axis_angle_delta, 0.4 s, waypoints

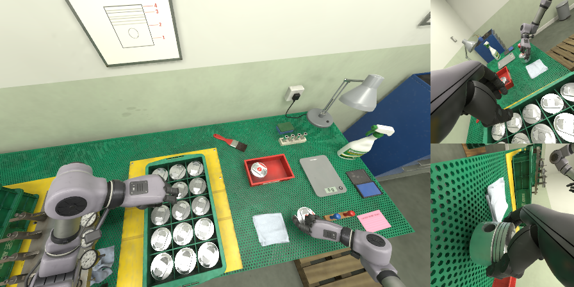R 317 -404 58, 70 12 -71, -17 98 0, 76, tips 14 3 124, 25 95 125, 5 94 125, -12 42 56, -27 39 52. L 330 150 333, 5 -17 -98, -26 95 -18, 28, tips 15 -26 125, 22 -69 125, 5 -68 125, -11 -40 66, -27 -38 59. Base. Head 0 58. Camera 229 0 829, 53 0 -85, 0 -100 0

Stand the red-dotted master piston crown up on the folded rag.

right position: -1.1 4.4 1.8; rotation: -0.12 0.88 0.45 0.1; gripper: 6.2; thumb: 0.4 4.3 -0.8; index: -0.2 -2.4 0.0; middle: 0.0 -2.1 -0.3; ring: 0.0 0.0 0.0; little: 0.0 0.0 0.0
left position: 0.0 0.0 0.0; rotation: 0.58 0.81 0.01 0.5; gripper: 2.8; thumb: 0.0 0.0 0.0; index: 0.0 0.0 0.0; middle: 0.0 0.0 0.0; ring: 0.0 0.0 -0.1; little: 0.0 0.0 0.0
base: 0.0 0.0 0.0
head: 0.2 0.0
